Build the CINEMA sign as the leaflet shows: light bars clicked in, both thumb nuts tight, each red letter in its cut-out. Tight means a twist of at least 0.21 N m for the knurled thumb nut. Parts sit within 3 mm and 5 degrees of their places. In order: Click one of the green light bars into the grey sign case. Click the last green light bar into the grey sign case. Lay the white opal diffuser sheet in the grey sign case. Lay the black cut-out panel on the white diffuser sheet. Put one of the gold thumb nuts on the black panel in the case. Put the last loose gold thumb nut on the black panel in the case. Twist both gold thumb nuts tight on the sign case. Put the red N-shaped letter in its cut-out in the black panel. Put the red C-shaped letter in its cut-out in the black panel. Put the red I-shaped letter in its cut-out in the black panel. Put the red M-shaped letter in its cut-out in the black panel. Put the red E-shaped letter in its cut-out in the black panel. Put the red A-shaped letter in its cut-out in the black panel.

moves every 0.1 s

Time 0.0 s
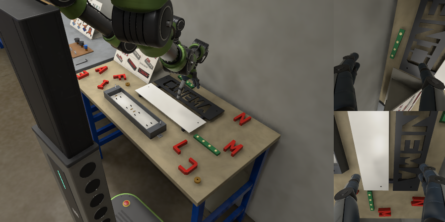C540 R528701537500600500570500571126t500425646i512574647m488574647e511620472 L520688600534588534438548437126t500575645i512426647m488426647e451626529

R500499498 L499499498t500499500i500501500m500501500
R506501500504501498500 L501499491t500491500i500509500m500509500
R516503503509503496500 L504499479t500488500i500512500m500512500
R532505499513500493500 L508500461500507501500t500489500i500511500m500511500
R547506490515495491500 L512501446499519502500t500489500i500511500m500511500
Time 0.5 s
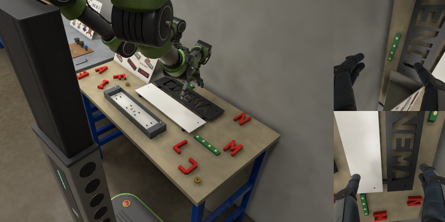C540 R536703538506599511570488570126t500425646i512574647m488574647e511623468 L522689591535588532435547440108t500563646i512438647m488438647e450629525

R557507477513488490500 L515502437498532503500t500489500i500511500m500511500
R560507467509481489500 L517504434498541504500t500489500i500511500m500511500
R558506459504475489500 L518506434499546505500t500489500i500511500m500511500
R555506454499472490500 L517508435499550507500t500489500i500511500m500511500
R549505448495471491500 L514508435500552508500t500489500i500511500m500511500
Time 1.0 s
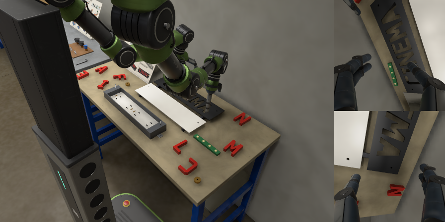C540 R562706522514596524540473587126t500425646i512574647m488574647e515633453 L530691561540592504409540494076t500547646i512454647m488454647e450634513

R544503442491470493500 L512509436500552509500t500489500i500512500m500512500
R537501437488471496500 L511509437501552509500t500489500i500512500m500512500
R532499434486473499500 L511509438502552509500t500488500i500512500m500512500
R528500433486476501500 L511509440504553508500t500488500i500512500m500512500
R525501432486477503500 L511510442505553507500t500495499i500504499m500504499
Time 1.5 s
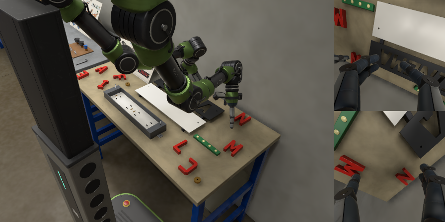C540 R578707493508599512499488599126t500425646i512574647m488574647e516639441 L535696533520596482430527566042t500530646i512471647m488471647e455635503

R526501433487478504500 L512510443506553505500t500487497i500510498m500510498
R528501434489477505500 L512510443507552504500t500496499i500503499m500503499
R533502436492476504500 L512510442508552502500t500490498i500508499m500508499
R538503439495474502500 L512511441508552501500t500502501i500499501m500499501
R543504442498474500500 L512512439508553499500t500503501i500499501m500499501
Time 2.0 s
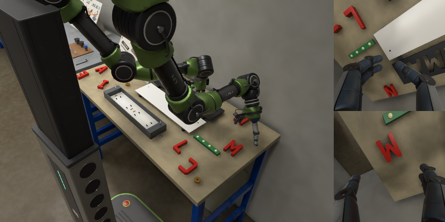C540 R593708464500600501462499593126t500425646i512574647m488574647e517642430 L541701507499599486502514599029t500522644i512477646m488477646e455637490

R546504445499475499500 L512514438507553498500
R546504446499477499500 L513517437507552497500
R545504447499479499500 L513519436506550496500
R544503449500484499500 L512524439505542496500
R543502451500491499500 L511528444503530496500
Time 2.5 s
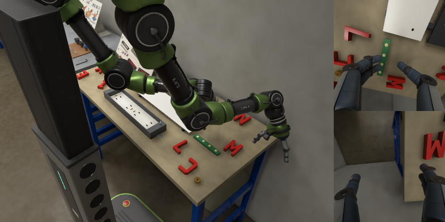C540 R614711440499600500435499576126t500425646i512574647m488574647e522642422 L547710479496600499570503571034t500526645i512475647m488475647e452639479

R537500458500496499500 L507530459501517497500
R528499468 L503528476
R517498481 L500520491
R507498492
hold
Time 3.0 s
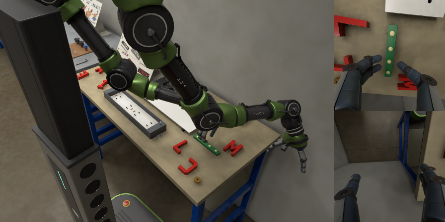C540 R625711429499600500433500574126t500425646i512574647m488574647e531638419 L549720470498600499577502564034t500526645i512475647m488475647e455637475

hold
L498499500
hold
hold
hold
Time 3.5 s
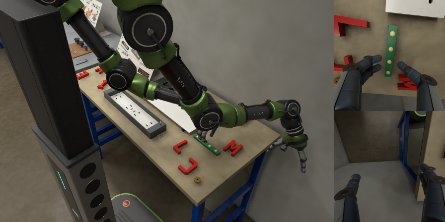C540 R624711429500600500433500575126t500425646i512574647m488574647e531638419 L549720470498600499577502564034t500526645i512475647m488475647e455637475

R498498500 L498499500
hold
hold
hold
hold
L499508501
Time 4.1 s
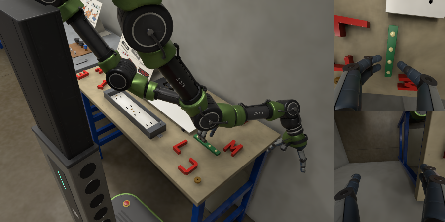C540 R624711429500600500433500575126t500425646i512574647m488574647e530638419 L548720470498600499577502564034t500526645i512475647m488475647e455637475

L499518502
L498525502
L498525501
L498522500
L499516500500501499500
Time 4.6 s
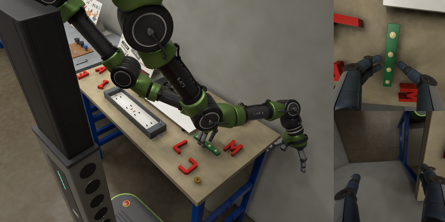C540 R624711429500600500433500575126t500425646i512574647m488574647e530638419 L548730471498600499577502564034t500526645i512475647m488475647e460633474

L498509500
hold
hold
Lt500501501
hold
Lt500497501i500504500m500504500
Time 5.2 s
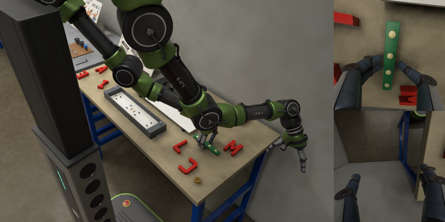C540 R624711429500600500433500575126t500425646i512574647m488574647e530638419 L549732471499600499577501563033t500525645i512475647m488475647e462632473

Lt500489500i500512500m500512500
Lt500497499i500503499m500503499
Lt500489497i500508498m500508498
Lt500485494i500511496m500511496
Lt500484494i500512496m500512496
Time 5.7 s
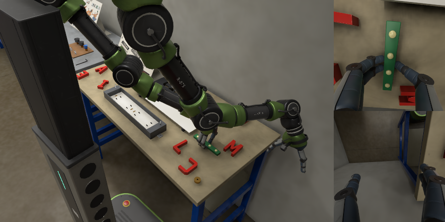C540 R624711429500600500433500575126t500425646i512574647m488574647e530638419 L549732471499600499577501563020t500519644i512482646m488482646e462632473

L497499500t500486495
L497491500
L496481500
R498498500 L492468503
L484460507
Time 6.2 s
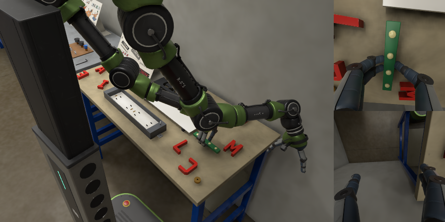C540 R624711429500600500433500575126t500425646i512574647m488574647e530638419 L548727471499600499577501563019t500518644i512482646m488483646e456636475

L471459515
L458462521
L447470527
L441477531499500501500
L438484534
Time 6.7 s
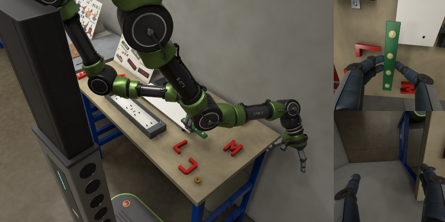C540 R624711429500600500433500575126t500425646i512574647m488574647e530638419 L530711480499600499577501563019t500518644i512482646m488483646e431647481

L438487535
L438491535500500502500
L438493534
L438497534
L438499535500500501500
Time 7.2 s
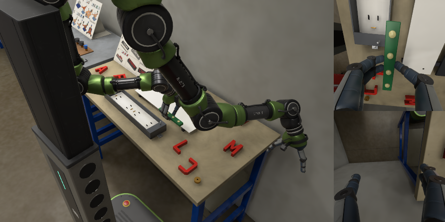C540 R624711429500600500433500575126t500425646i512574647m488574647e531638419 L502707496498600498577503563019t500518644i512482646m488483646e403650484

L438503534
L438506533
L440511531500499501500
L444516530
L457523522
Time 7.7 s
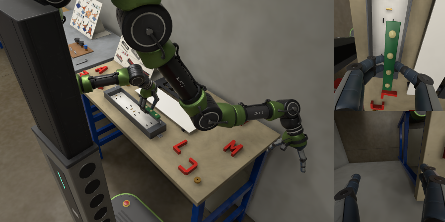C540 R624710429500600500433500575126t500425646i512574647m488574647e531638419 L475711511497600497577505564019t500518644i512482646m488483646e381647476

L472529514500500500500
L486529506
L495525503t500487496m500512496
L499515500
hold
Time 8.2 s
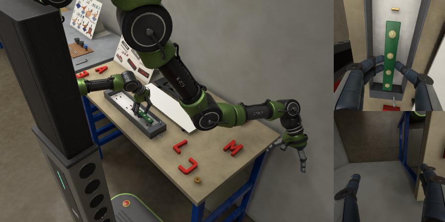C540 R624711429500600500433500575126t500425646i512574647m488574647e531638419 L468722515497600496577505564019t500518644i512482646m488483646e380646472

hold
hold
L499506500501501500500
L499512500501501499500
L499514500501501499500
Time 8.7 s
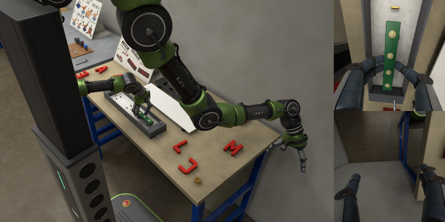C540 R624710429500600500433500575126t500425646i512574647m488574647e531638419 L468724515497600497577504563019t500518645i512482646m488483646e380646472

L498512499
L499507499
hold
hold
hold
L499501500t500483493i500514495m500515494
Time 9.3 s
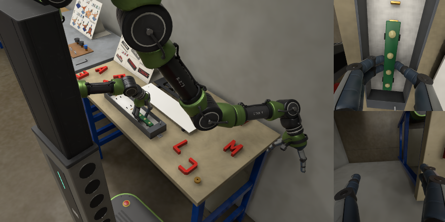C540 R624710429500600500433500575126t500425646i512574647m488574647e531638419 L468728515497600498578503563019t500518645i512482646m488483646e380646473

L499503500i500515495m500516494
L499505500t500482493
L498506500m500517493
hold
L498505499
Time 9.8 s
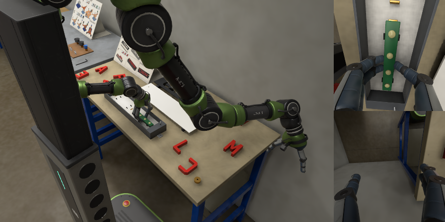C540 R624710429500600500433500575126t500425646i512574647m488574647e531638419 L469728515498600498578503563018t500517644i512482646m488482646e380646473

hold
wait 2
L499498500
L498497500
L499497500
hold
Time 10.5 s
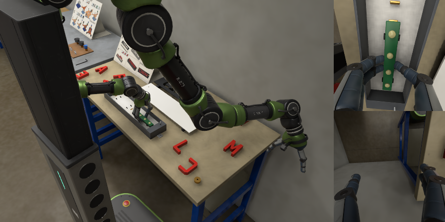C540 R624711429500600500433500575126t500425646i512574647m488574647e531638419 L469728515497600498578504563018t500518644i512482646m488483646e380646473

hold
Lt500491497i500508497m500509497
L499498499t500500499i500501500m500500501
Lt500501500i500498500m500498500
Lt500502500i500497500m500497500
Lt500503500i500496500m500497499
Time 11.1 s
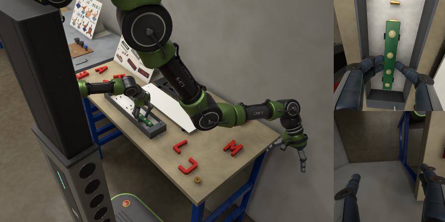C540 R624710429500600500433500575126t500425646i512574647m488574647e531638419 L469728515497600498578503563023t500520645i512480647m488480646e380646473

hold
Lm500498500
Lt500502500i500498500m500498500
hold
Lt500502501m500498501
L499494500
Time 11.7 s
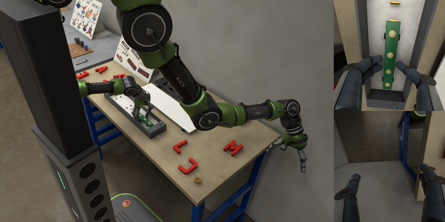C540 R624711429500600500433500575126t500425646i512574647m488574647e531638419 L469728515497600498578504563030t500524645i512477647m488477646e380646473

L499485499
L499476499
L500470500
L509467505
L524466514
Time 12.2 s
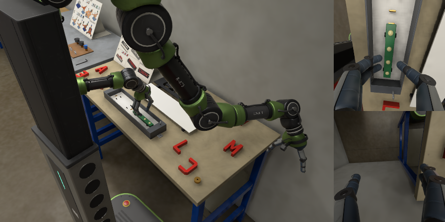C540 R624710429500600500433500575126t500425646i512574647m488574647e531638419 L470716515497600498578503563032t500525646i512476647m488476647e379645472

L540469523500501500500
L551474529501501500500
L557480532501501499500
L561485532
L562487533501501499500
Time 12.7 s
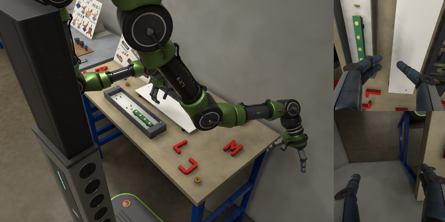C540 R624711429500600500433500575126t500425646i512574647m488574647e531638419 L495706529498600499578503562032t500525646i512476647m488476647e401650481

L561488533501501499500
L559489533501501498500
L556491531
L548493527
L536496520
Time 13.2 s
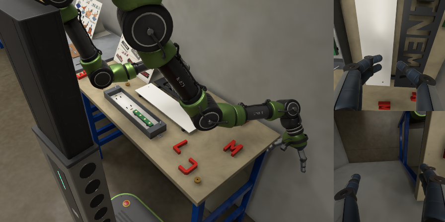C540 R624711429500600500433500575126t500425646i512574647m488574647e530638419 L521702543499600499579501561032t500525646i512476647m488476647e427648494

L522498513
hold
hold
hold
hold
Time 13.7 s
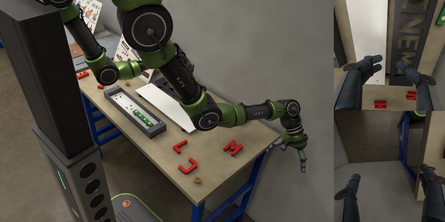C540 R624710429500600500433500575126t500425646i512574647m488574647e530638419 L525702545499600500579501561032t500525646i512476647m488476647e433646497

hold
B501503499
B506511497
B512523493
B518534490
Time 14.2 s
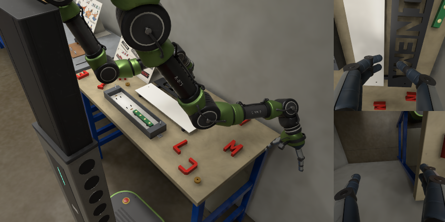C540 R622711432499600501435499576126t500425646i512574647m488574647e529638423 L525702549499600500580500560032t500525646i512476647m488476647e432646502

B522543488
B526550486
B528554484
B529555484
B528552485
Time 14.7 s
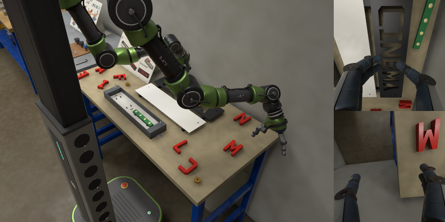C540 R612710454500600500439500579126t500425646i512574647m488574647e519638447 L521702576500600499583501556032t500525646i512476647m488476647e427646531

B525547486
B521540488
B516531491
B510520494
L500498497
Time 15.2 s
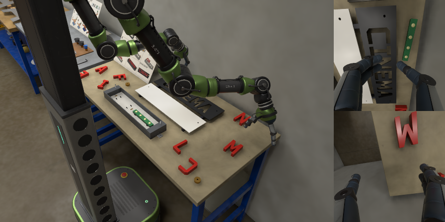C540 R607710466500600499442500581126t500425646i512574647m488574647e513638464 L520703592500600499585501552032t500525646i512476647m488476647e424646552

hold
hold
hold
hold
hold
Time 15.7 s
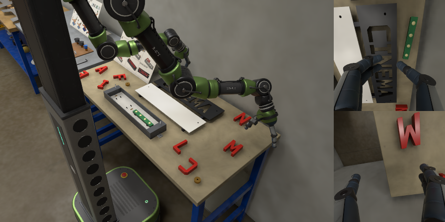C540 R607711464500600500442500581126t500425646i512574647m488574647e513638464 L521702590499600500585501552032t500525646i512476647m488476647e424646552

hold
hold
hold
hold
hold
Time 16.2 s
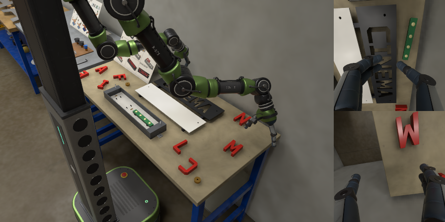C540 R607711465500600500442500581126t500425646i512574647m488574647e513638465 L521702590499600500585501553032t500525646i512476647m488476647e424646552

hold
L505503507
L513508515
L522516523
L527524528499500500500
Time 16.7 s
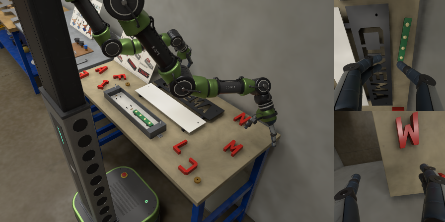C540 R607710465500600500442500581126t500425646i512574647m488574647e513638465 L526706596499600499585501552032t500525646i512476647m488476647e430644555

L527531529
L524534525
L515530516
L505523507
L499513502
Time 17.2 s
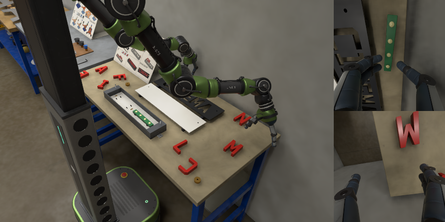C540 R607711465500600500442500581126t500425646i512574647m488574647e513638465 L535720604499600498585502553032t500525646i512476647m488476647e445635563

hold
hold
hold
hold
L498508499500499501500
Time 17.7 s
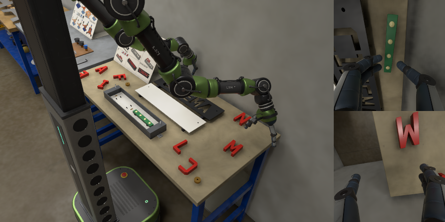C540 R607711465500600500442500581126t500425646i512574647m488574647e513638465 L535721604499600499585501553032t500525646i512476647m488476647e445634563

L497516499
L497523499
L497524500
L498520501501500500500
L498514501
